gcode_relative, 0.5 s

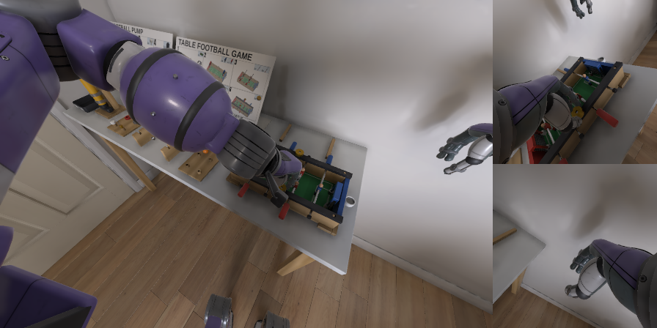R 541 -393 930, 0 0 -100, 96 -27 0, 34, tips 15 22 124, 23 72 126, 6 72 126, -10 40 66. L 416 -14 861, 0 1 -100, -77 63 0, 15, tips 13 -32 123, 25 -63 125, 5 -60 123, -10 -41 59. Base. Head 14 52. Camera 179 19 1237, 60 15 -78, 25 -97 0

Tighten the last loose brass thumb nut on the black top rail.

T1 G91 G1 X0.0 Y0.0 Z0.0 A0.0 B0.0 C0.0 S34.3
T2 G91 G1 X-1.4 Y0.0 Z-0.1 A0.1 B0.3 C-11.6 S18.6
T2 M100 (thumb) -6.0 32.5 13.4
T2 M100 (index) 3.8 -19.8 7.3
T2 M100 (middle) 0.1 -11.4 4.6
T2 M100 (ring) 0.0 1.2 2.2
